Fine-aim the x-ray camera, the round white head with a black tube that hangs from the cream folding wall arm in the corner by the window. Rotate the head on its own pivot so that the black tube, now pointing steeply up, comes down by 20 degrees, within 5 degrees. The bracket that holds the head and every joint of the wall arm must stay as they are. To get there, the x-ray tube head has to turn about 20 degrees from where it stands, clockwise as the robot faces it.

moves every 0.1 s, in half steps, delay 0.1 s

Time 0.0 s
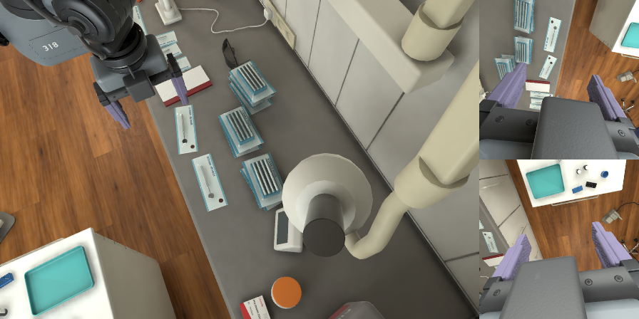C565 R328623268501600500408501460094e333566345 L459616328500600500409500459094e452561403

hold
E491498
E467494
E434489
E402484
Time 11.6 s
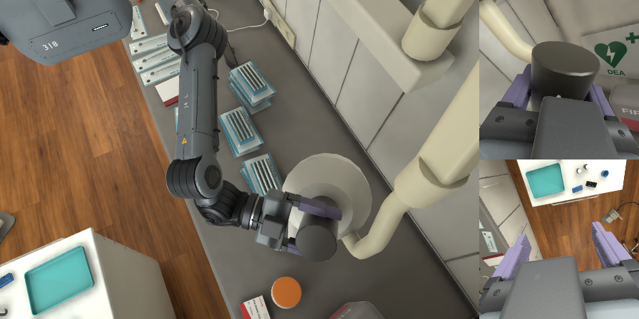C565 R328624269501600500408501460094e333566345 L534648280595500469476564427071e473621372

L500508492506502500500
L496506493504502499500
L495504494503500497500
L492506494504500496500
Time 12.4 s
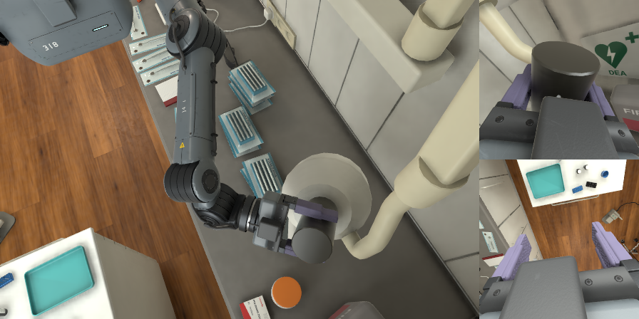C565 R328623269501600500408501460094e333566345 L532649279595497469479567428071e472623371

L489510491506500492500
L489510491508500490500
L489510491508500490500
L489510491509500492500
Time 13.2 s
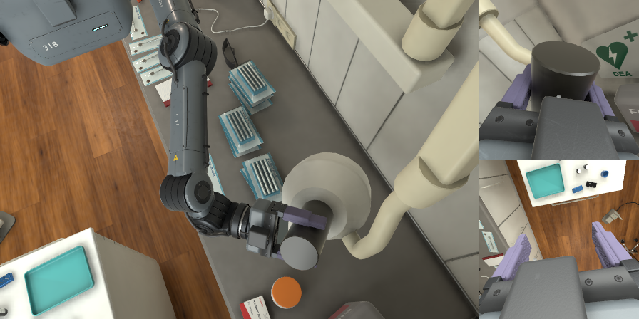C565 R328623269501600500408501460094e333566345 L528652277594487469487573432071e467628368

L495510491509500492500e492514497
L495510491510500493500e489512497
L496510490510500493500e487514495
L498510491509500495500
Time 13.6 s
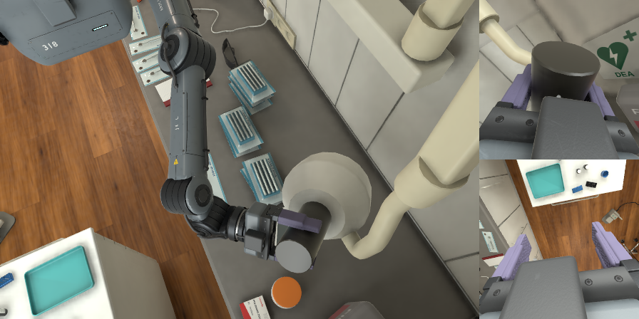C565 R328623269501600500408501460094e333566345 L526653276593483468492575434071e466631368

L499508493510500496500
L502506493509500498500
L502506493
hold
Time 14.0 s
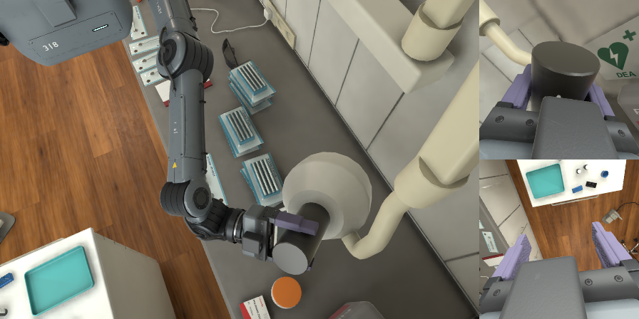C565 R328623269501600500408501460094e333566345 L525654276593480468494576435071e465633367

hold
L502506493509500498500
L500508492
L502508493509500498500e506504500
L502508493509500498500e514502503
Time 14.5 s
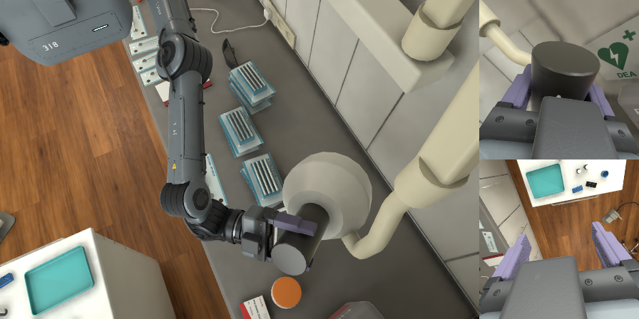C565 R328623269501600500408501460094e333566345 L525655275592479468495577436071e464633367

Le507502502
hold
hold
hold
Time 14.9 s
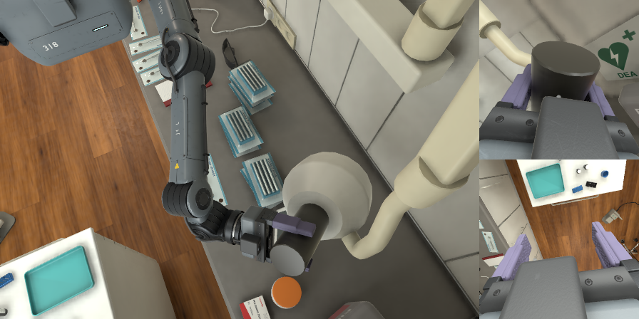C565 R328624269501600500408501460094e333566345 L524655275592478468497577437071e466634368

L503504494507500502523
hold
hold
hold
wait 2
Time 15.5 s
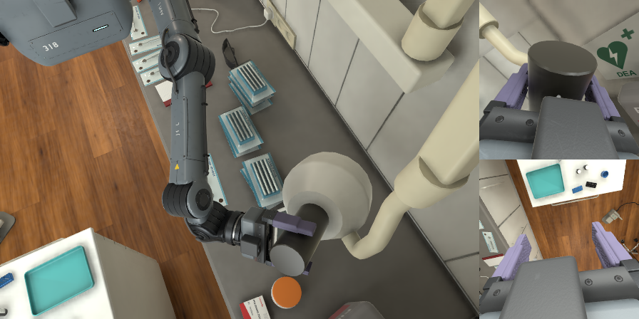C565 R328623268501600500408501460094e333566345 L525656275592478467496578438089e465634368

hold
L497502503
L490502504
L480504508
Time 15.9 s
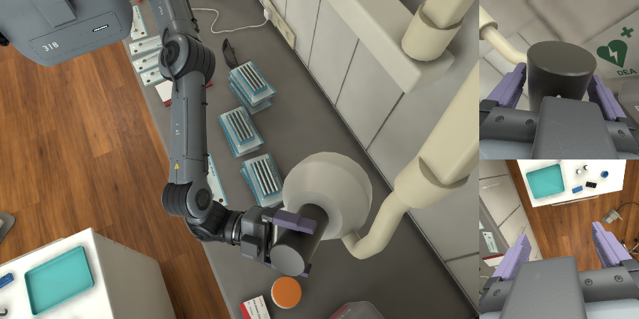C565 R328623268501600500408501460094e333566345 L524656275592479467496579439094e466634368

L471506510
L465508513
L458512514
L453514516
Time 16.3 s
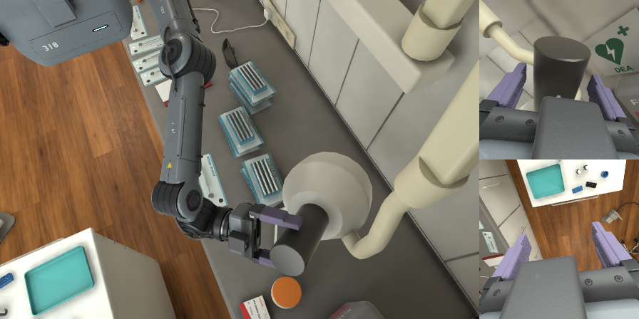C565 R328623268501600500408501460094e333566345 L518657277592479467496579439094e466633368

L451512518e504518502
L455512516e513522505
L460510515e514526506
L465508513e512526508
